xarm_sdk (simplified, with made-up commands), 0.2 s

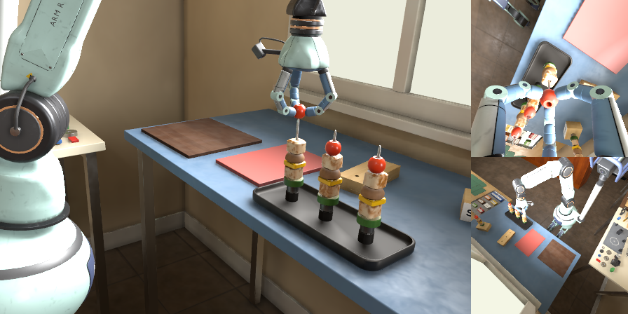R 435 -133 190, -1 -1 -100, 98 18 -1, 21, tips 0 -20 132, 16 8 131, -16 9 131. Base. Camera -32 -816 405, 41 84 -35, 90 -43 3
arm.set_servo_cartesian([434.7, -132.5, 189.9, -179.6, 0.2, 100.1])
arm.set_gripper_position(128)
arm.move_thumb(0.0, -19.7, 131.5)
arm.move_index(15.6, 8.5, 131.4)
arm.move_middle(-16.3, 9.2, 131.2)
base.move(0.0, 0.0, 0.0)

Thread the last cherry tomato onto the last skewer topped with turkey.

arm.set_servo_cartesian([434.5, -132.6, 176.8, -179.6, 0.2, 100.1])
arm.set_gripper_position(40)
arm.move_thumb(0.0, -14.8, 128.7)
arm.move_index(8.5, 4.9, 127.4)
arm.move_middle(-8.7, 5.2, 126.6)
